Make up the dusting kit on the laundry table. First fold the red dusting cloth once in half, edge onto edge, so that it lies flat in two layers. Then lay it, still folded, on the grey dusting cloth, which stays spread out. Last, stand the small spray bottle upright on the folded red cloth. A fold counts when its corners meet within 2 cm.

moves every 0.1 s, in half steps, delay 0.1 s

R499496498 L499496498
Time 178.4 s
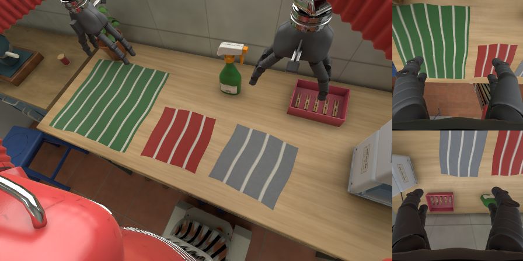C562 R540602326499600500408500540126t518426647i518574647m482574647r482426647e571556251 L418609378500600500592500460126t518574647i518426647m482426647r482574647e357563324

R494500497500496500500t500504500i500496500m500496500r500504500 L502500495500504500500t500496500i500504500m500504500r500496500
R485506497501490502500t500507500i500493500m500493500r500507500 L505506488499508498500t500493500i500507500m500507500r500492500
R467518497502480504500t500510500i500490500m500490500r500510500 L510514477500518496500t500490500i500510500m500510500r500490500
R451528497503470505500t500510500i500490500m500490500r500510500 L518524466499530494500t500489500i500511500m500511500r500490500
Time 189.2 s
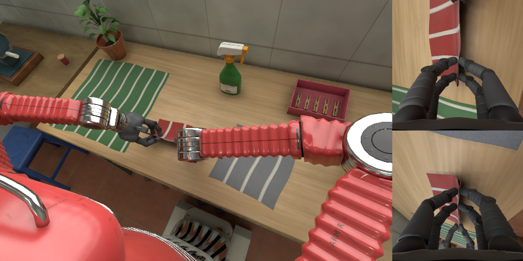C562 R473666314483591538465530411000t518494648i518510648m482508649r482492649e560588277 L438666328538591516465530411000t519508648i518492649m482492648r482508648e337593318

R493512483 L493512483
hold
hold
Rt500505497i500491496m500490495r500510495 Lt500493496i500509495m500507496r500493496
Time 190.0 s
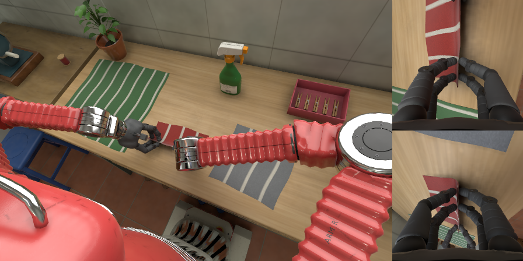C562 R473668313483591538465530411010t518487646i518513646m482512646r482488646e559589277 L438668327537591516465530411010t519513646i518488646m482487646r482513646e336594317

Rt500497500i500504500 Lt500503500i500496500r500504500
Rm500501500r500499500 Lm500499500r500501500
hold
L499498498
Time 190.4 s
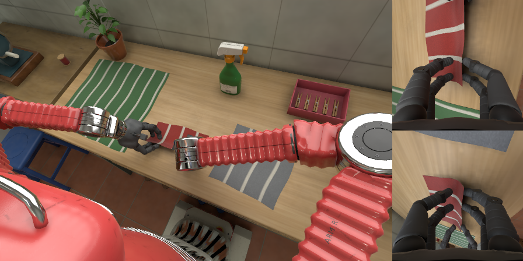C562 R473668313483591538465530411017t518484646i518516646m482516646r482484646e559589277 L438668327537591516465530411017t519516646i518484646m482484647r482516646e336594317

hold
hold
hold
Rt500501500i500499500m500499500r500501500 Lt500499500i500501500m500502500r500498500
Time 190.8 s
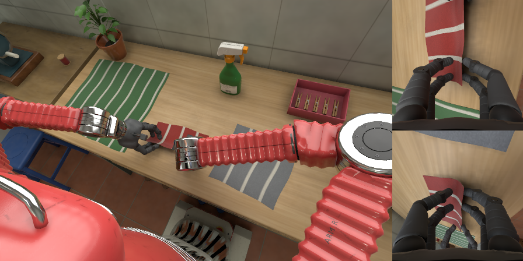C562 R473668313483591538465530411017t518484646i518516646m482516646r482484646e559589277 L438668327537591516465530411017t519516646i518484646m482484647r482516647e336594317

Rt500504500i500496500m500496500r500505500 Lt500496500i500505500m500506500r500495500
hold
Rt500504500i500496500m500495500r500505500 Lt500496500i500505500m500506500r500495500
Rt500504500i500496500m500495500r500505500 Lt500496500i500505500m500506500r500495500
Rt500504500i500496500m500495500r500505500 Lt500496500i500505500m500506500r500495500
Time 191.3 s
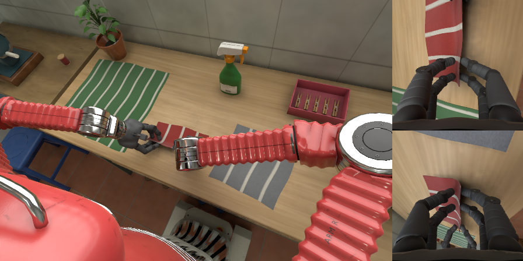C562 R473668313483591538465530411008t518488646i518513646m482512646r482489646e559589277 L438668327537591516465530411007t519512646i518489647m482490647r482511647e336594317

Rt500504500i500496500m500495500r500505500 Lt500496500i500505500m500506499r500495500
Rt500504500i500496500m500495500r500505500 Lt500496500i500505500m500507499r500494500
Rt500504500i500496500m500495500r500505500 Lt500495500i500505500m500508499r500493499
Rt500505500i500495500m500494499r500507499 Lt500494500i500507500r500492499
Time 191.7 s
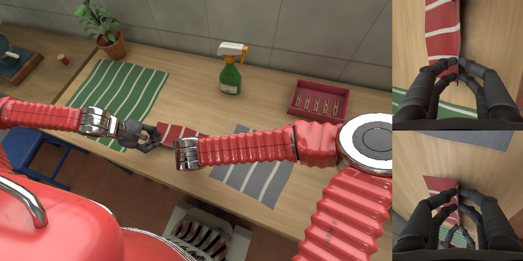C562 R473668313483591538465530411001t518492647i518509647m482509648r482492648e559589277 L438668327537591516465530411001t519509647i518492648m482492649r482509648e336594317

Rt500506500i500494500m500492499r500508499 Lt500493499i500508499m500504498r500496498
Rt500507499i500493499m500496498r500504498 Lt500494498i500508497m500510496r500490496
Rt500505498i500493498m500492497r500508497 Lt500489495i500514493m500516493r500484493
Rt500510495i500487494m500485493r500515493 Li500515493m500517493
Ri500486494r500516494
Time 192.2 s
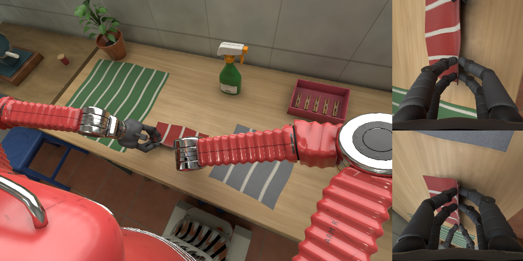C562 R473668313483591538465530411000t518493648i518509648m482509649r482492649e559589277 L438668327537591516465530411000t519508648i518492649m482493649r482509649e336594317

hold
L500496500
R502490504 L502490504
R506480511498500501500r500515493 L504482512497500499500
R509464522495500503500 L509464522494500501500
R513450534493500504500 L513448534493500504500
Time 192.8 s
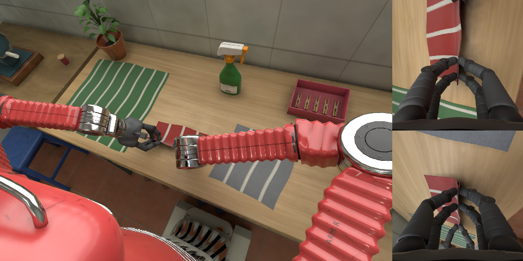C562 R473665315483591537465529411000t518493648i518509648m482509649r482493649e560587276 L439665329537591515465529411000t519508648i518492649m482493649r482509649e337593318

R519436544490500503500 L516436543491500505500
R519430549490500503500 L519432549490500503500
R521426557491500505500 L523426556490500503500e531462520
R523430560493500504500 L525428559493500504500e536458522
